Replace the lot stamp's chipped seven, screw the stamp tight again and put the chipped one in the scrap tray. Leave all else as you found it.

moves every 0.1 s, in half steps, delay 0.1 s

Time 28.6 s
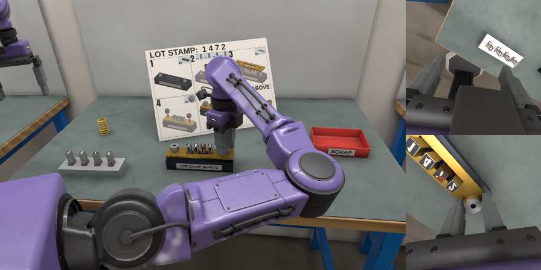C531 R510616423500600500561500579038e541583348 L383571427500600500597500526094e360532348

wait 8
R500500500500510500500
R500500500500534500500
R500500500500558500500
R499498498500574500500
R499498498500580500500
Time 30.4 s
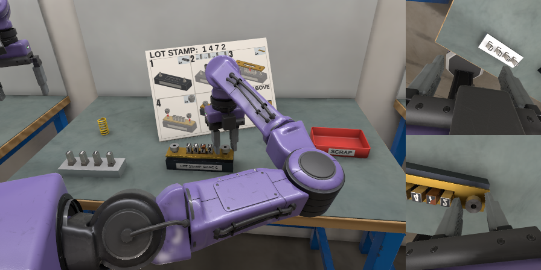C531 R510616423500600500598500520038e541582348 L383571427500600500597500526094e360532348

R500500500500582500500
R500500500500582500500
R500500500500584500500
R499500498500584500500
R499498498500582500500
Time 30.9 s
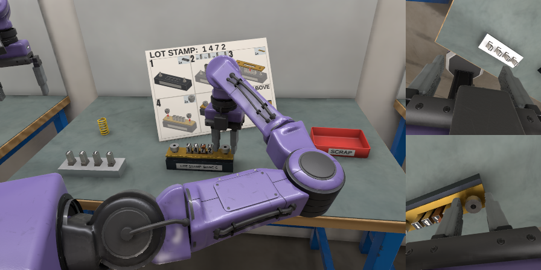C531 R510616423500600500593500463038e541582347 L383571427500600500597500526094e360532348

R499498498500582500500
R500498500500582500500
R500500500500582500500
R500500500500582500500
R500500500500582500500
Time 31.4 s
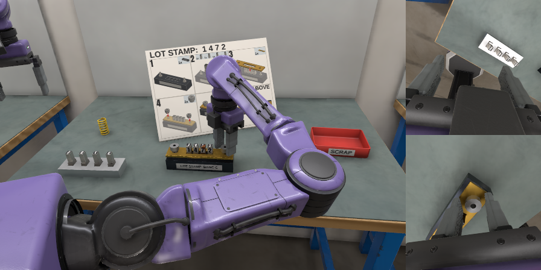C531 R510616423500600500557500418038e541582347 L383571427500600500597500526094e360532348

R500500500500584500500
R500500500500584500500
R500500500500582500500
R500500500500582500500
R497500500500582500500
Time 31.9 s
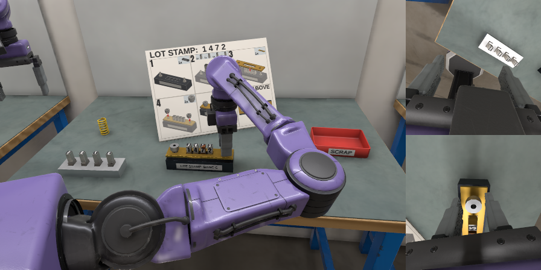C531 R511616423500600501502501400038e541582347 L383571427500600500597500526094e360532348

R497498500500582500500
R497498500500582500500
R500498500498574501500
R500500500498550501500
hold
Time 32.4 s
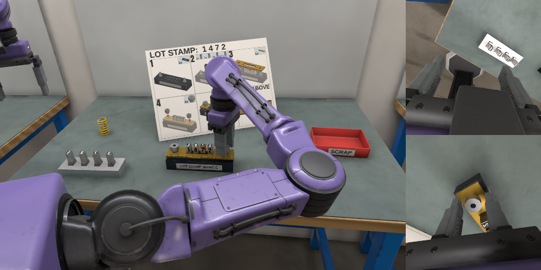C531 R510616423500600501448500415038e541582347 L382571427500600500597500526094e360532348

hold
hold
R502500499
hold
hold
hold
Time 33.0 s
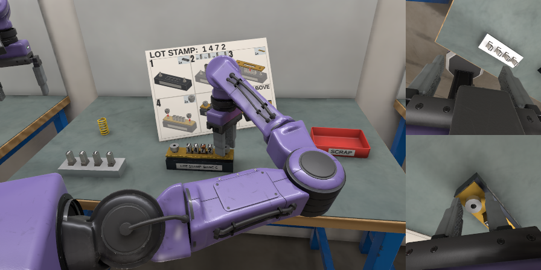C531 R511616423500600500439500421038e541582347 L383571427500600500597500526094e360532348

R499500498500500500497
R499500498500500500497
R500500500500500500497
R500498500500500500497
R500498500500500500497
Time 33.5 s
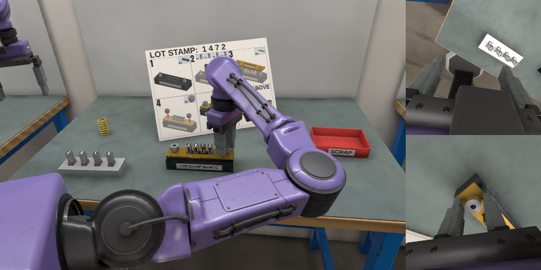C531 R511616422499600500439500421032e541582347 L383571427500600500597500526094e360532348

R500498500500500500497
R500500500500500500497
R500500500500500500497
R500500500500500500497
R499500498500500500497
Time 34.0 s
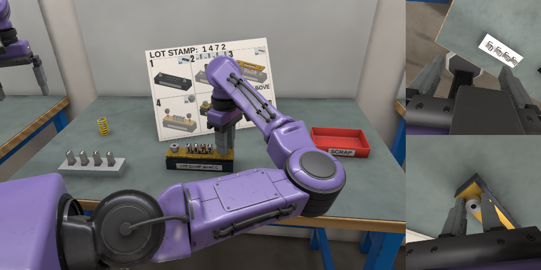C531 R511616422499600500439500421025e541582347 L383571427500600500597500526094e360532348

R500500500500500500497
hold
R500500500500500500497
R500500500500500500497
R500500500500500500497
R500500500500500500497
R500500500500500500497
R500500500500500500497
R500500500500500500497
R500500500500500500497
R500500500500500500497
R500500500500500500497
R500500500500500500497
R500500500500500500497
R500500500500500500497
R500500500500500500497
R500500500500500500497
R500500500500500500497
R500500500500500500497
R500500500500500500497
R500500500500500500497
R500500500500500500497
R500500500500500500497
R500500500500500500497
R500500500500488500497
R500500500500456500497
R500500500500426500497
R500500500502404499497
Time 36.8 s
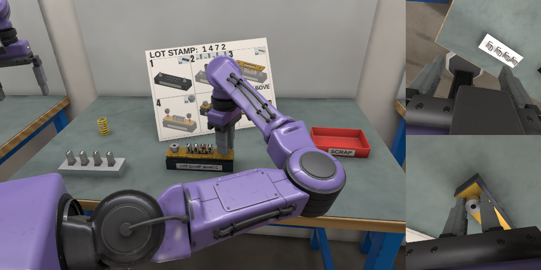C531 R511616422499600500449500414024e541582347 L382571427500600500597500526094e360532348

R500500500502396499497
R498500501500394500497
R498500501500394500500
R498500501500394500497
R500500500500394500497
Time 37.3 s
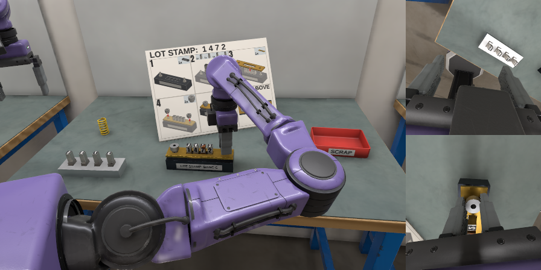C531 R511616423500600500518500402024e541582347 L383570427500600500597500526094e360532348

R500500500500394500497
R500500500500394500497
R500500500500392500497
R500500500500392500497
R500500500500392500497
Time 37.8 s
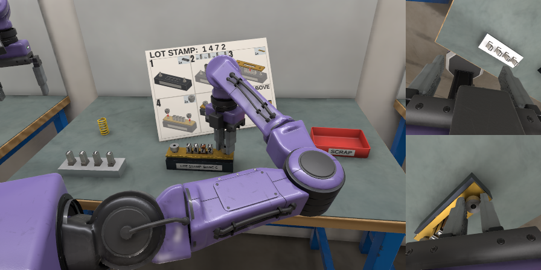C531 R510616423500600500580500440024e541582348 L383571427500600500597500526094e360532348

R500500500500394500497
R498500501500394500497
R498500501500394500497
R498500501500394500497
R500500500500394500497
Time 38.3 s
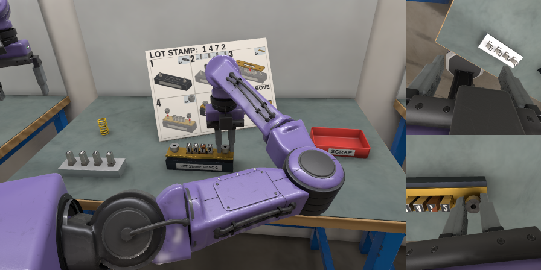C531 R510616423500600499599500511024e541582348 L383570427500600500597500526094e360532348

R500500500500394500497
R500500500500392500497
R500500500500406500497
R500500500500436500497
R500500500500468500497
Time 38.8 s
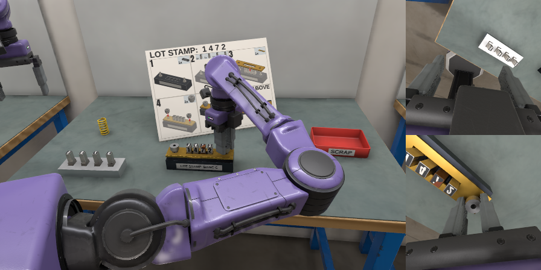C531 R510616423501600500568500573024e541582348 L383571427500600500597500526094e360532348

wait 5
R500498500
hold
hold
R500496500
hold
R500500500
hold
hold
hold
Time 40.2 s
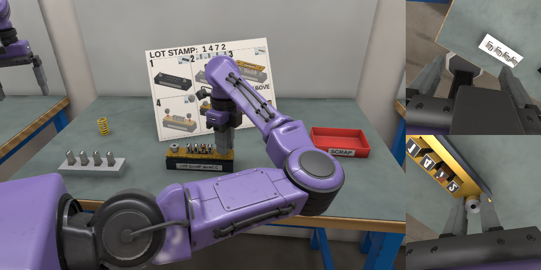C531 R510616423500600500562500579024e541582348 L382571427500600500597500526094e360532348

hold
R500500500500500500497
R500500500500500500497
R500500500500500500497
R500500500500500500497
R500500500500500500497
R500500500500500500497
R500500500500500500497
R500500500500500500497
R500500500500500500497
R500500500500500500497
R500500500500500500497
R500500500500500500497
R500500500500500500497
R500500500500500500497
R500500500500500500497
R500500500500500500497
R500500500500500500514
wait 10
R500500500500514500500
R500500500500538500500
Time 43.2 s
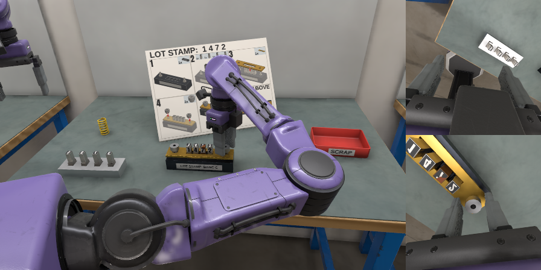C531 R510616423500600500562500579038e541582348 L383571427500600500597500526094e360532348

R499500498500562500500
R499500498500576500500
R499500498500582500500
R500498500500582500500
R500498500500582500500
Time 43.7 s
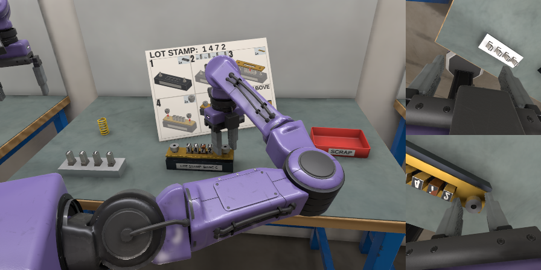C531 R510616423500600499590500544038e541582348 L383571427500600500597500526094e360532348

R500498500500582500500
R500500500500582500500
R499500498500582500500
R500500497500582500500
R499500498500582500500
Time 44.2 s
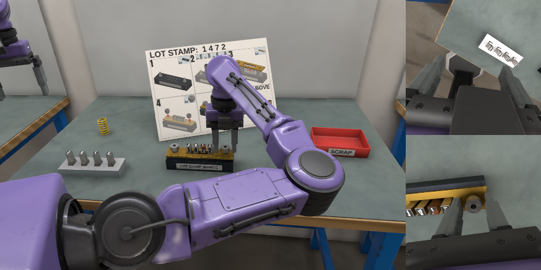C531 R510616423500600499599500488038e541582348 L383571427500600500597500526094e360532348

R500500500500584500500
R500500500500584500500
R500500500500584500500
R500500500500582500500
R500498500500582500500
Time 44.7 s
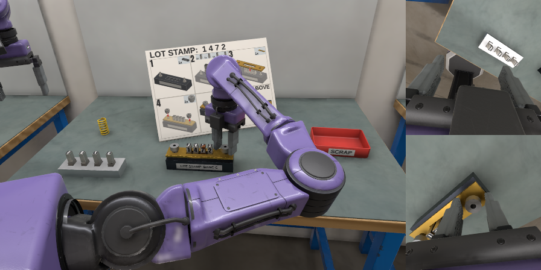C531 R510616423499600500576500435038e541582347 L383571427500600500597500526094e360532348

R500498500500582500500
R500498500500582500500
R500500500500582500500
R500500500500582500500
R500500500500582500500
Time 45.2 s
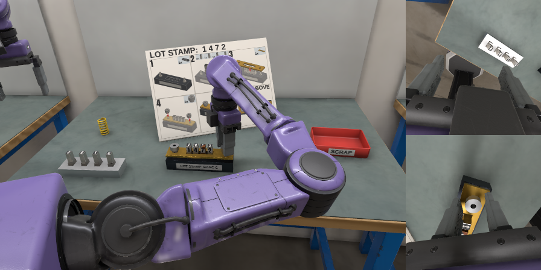C531 R510616423499600500528501404038e541582347 L383571427500600500597500526094e360532348

R500500500500582500500
R500500500500584500500
R499500498500584500500
R497500500500582500500
R497500500498582501500
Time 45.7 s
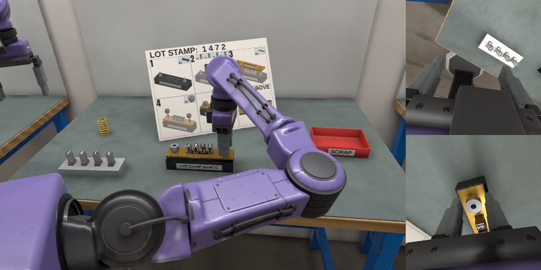C531 R511616423500600501471501404038e541582347 L383571427500600500597500526094e360532348

R498500501498568501500
R500498500500544500500
hold
hold
hold
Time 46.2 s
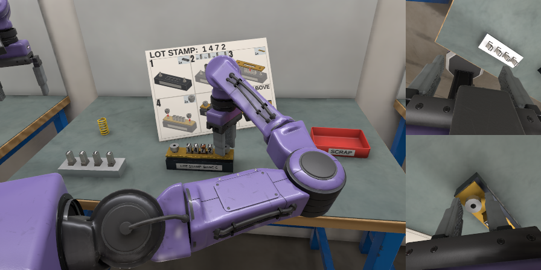C531 R510616423500600501439500421038e541582347 L383571427500600500597500526094e360532348

R500500500
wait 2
R500500500500500500497
R500500500500500500497
R500500500500500500497
hold
R500500500500500500497
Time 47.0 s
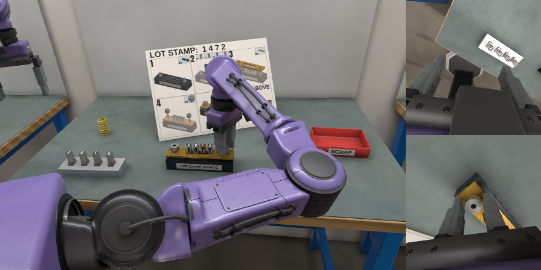C531 R510616423500600501439500421033e541582347 L383571427500600500597500526094e360532348

hold
R500498500500500500497
hold
R499498498500500500497
hold
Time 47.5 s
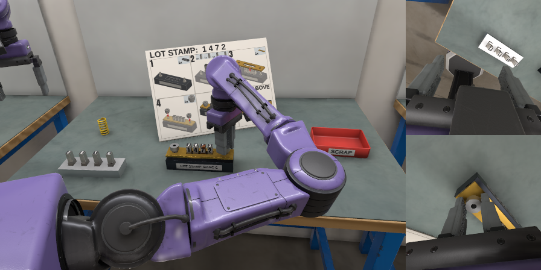C531 R511616423500600501439500421027e541582347 L383571427500600500597500526094e360532348

R500500500500500500497
hold
R500500500500500500497
R500500500500500500497
R500500500500500500497
R500500500500500500497
R500500500500500500497
R500500500500500500497
R500500500500500500497
R500500500500500500497
R500500500500500500497
R500500500500500500497
R500500500500500500497
R500500500500500500497
R500500500500500500497
R500500500500500500497
R500500500500500500497
R500500500500500500497
R500500500500500500497
R500500500500500500497
R500500500500500500497
R500500500500500500497
R500500500500500500497
R500500500500494500497
R500500500500466500497
R500500500500434500497
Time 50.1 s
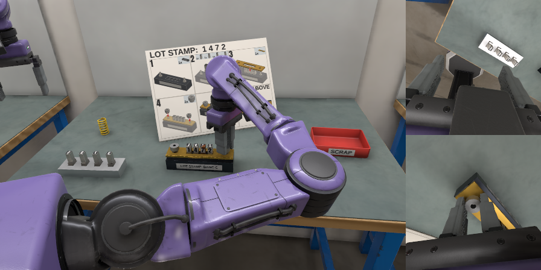C531 R510616423500600501439500421024e541582347 L382571427500600500597500526094e360532348

R500500500500410500497
R500500500500398500497
R500500500500396500497
R500500500500394500497
R500500500499394498497
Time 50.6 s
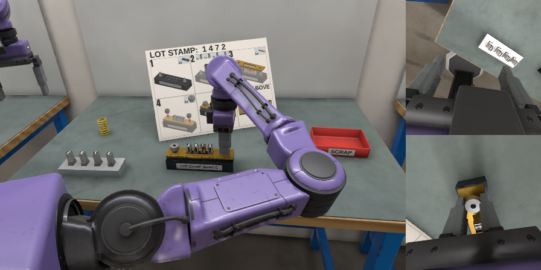C531 R510616423499600501491500400024e541582347 L382571427500600500597500526094e360532348

R500500500499392498497
R500500500500392500500
R500500500500394500497
R500500500500394500497
R500500500500394500497
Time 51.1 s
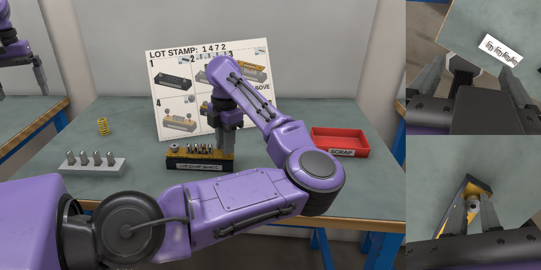C531 R510616423499600500561500421024e541582347 L383571427500600500597500526094e360532348

R500500500500394500497
R500500500500394500497
R500500500500392500497
R500500500500392500497
R500500500500392500497
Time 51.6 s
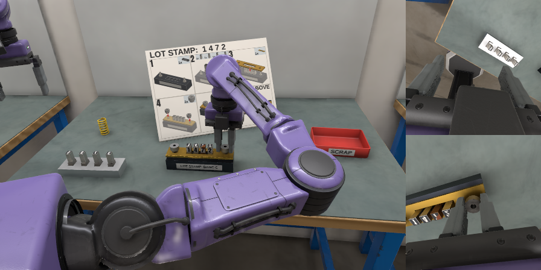C531 R510616423500600499599500483024e541582348 L383571427500600500597500526094e360532348

R500500500500394500497
R500500500500394500497
R500500500500394500497
R500500500500398500497
R500500500500426500497
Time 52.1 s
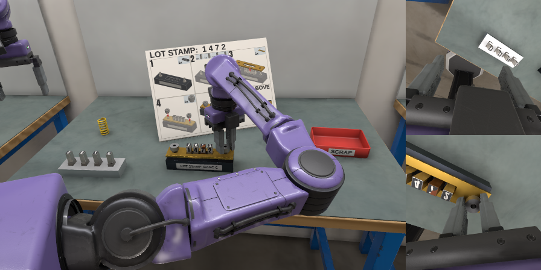C531 R510616423500600499584500555024e541582348 L383571427500600500597500526094e360532348

R500500500500458500497
hold
hold
hold
hold
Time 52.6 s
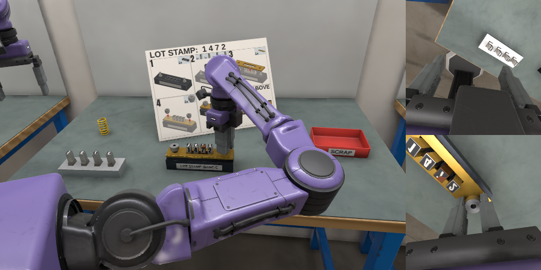C531 R510616423501600499561500579024e541582348 L383571427500600500597500526094e360532348

hold
R500498500
hold
R500496500
hold
R500500500
hold
R500500500500500500497
R500500500500500500497
R500500500500500500497
R500500500500500500497
R500500500500500500497
R500500500500500500497
R500500500500500500497
R500500500500500500497
R500500500500500500497
R500500500500500500497
R500500500500500500497
R500500500500500500497
R500500500500500500497
R500500500500500500497
R500500500500500500497
R500500500500500500497
R500500500500500500497
R500500500500500500497
R500500500500500500497
R500500500500500500497
R500500500500500500514
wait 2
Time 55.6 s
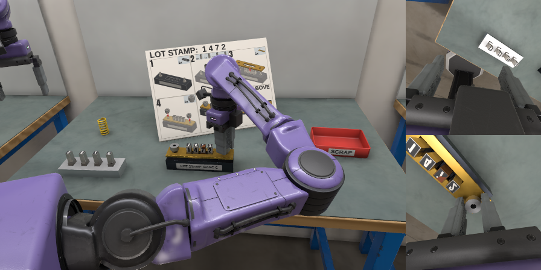C531 R510616423500600499561500579038e541582348 L382571427500600500597500526094e360532348

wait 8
R500500500500510500500
R500500500500534500500
R499500498500558500500
R499498498500574500500
R499498498500580500500
